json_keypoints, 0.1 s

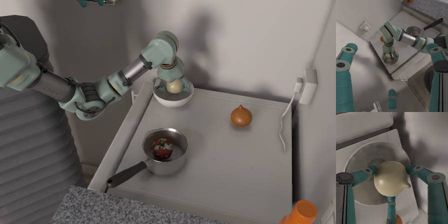R 581 -118 27, 35 30 -89, 94 -13 32, 66, tips 0 -42 146, 34 19 146, -37 20 146. L 398 4 351, 39 -66 -65, -86 -51 1, 142, tips 0 82 147, 71 -41 147, -71 -41 147. Camera 103 -917 739, 36 64 -68, 87 -49 -1
{"right": {"points": [538.9, -154.0, 133.8, 540.1, -112.0, 13.4, 621.1, -123.2, 41.3], "thumb": [0.0, -41.8, 146.3], "index": [34.5, 19.2, 146.1], "middle": [-37.2, 20.1, 146.4]}, "left": {"points": [351.4, 83.1, 429.1, 328.0, -37.2, 351.9, 467.4, 45.7, 351.0], "thumb": [0.0, 82.0, 146.6], "index": [71.1, -41.1, 146.5], "middle": [-71.1, -41.0, 146.5]}}

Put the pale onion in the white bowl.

{"right": {"points": [544.2, -148.2, 105.6, 549.7, -109.5, -13.4, 617.6, -118.4, 8.6], "thumb": [0.0, -30.3, 144.1], "index": [22.7, 10.8, 143.1], "middle": [-23.9, 10.9, 143.4]}, "left": {"points": [351.1, 82.9, 429.4, 327.8, -37.4, 352.1, 467.2, 45.4, 351.3]}}
